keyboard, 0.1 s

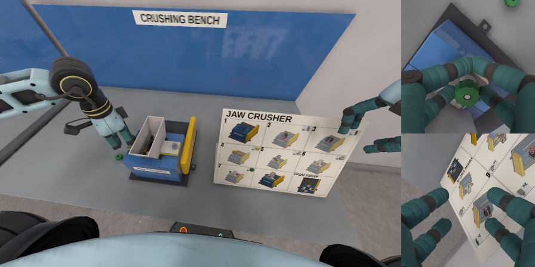R 355 235 174, 1 100 0, -42 0 91, 36, tips 19 -26 131, 19 26 131, -19 26 131, -19 -26 131. L -252 368 250, 0 100 0, -55 0 83, 0, tips 19 8 126, 19 -2 124, -19 -20 130, -19 18 130. Camera 549, 0 80 61, 100 0 0

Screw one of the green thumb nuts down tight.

L> a1 w1 e4 thumb 0 4 2 index 0 -6 4 middle 0 -5 5 ring 0 5 5
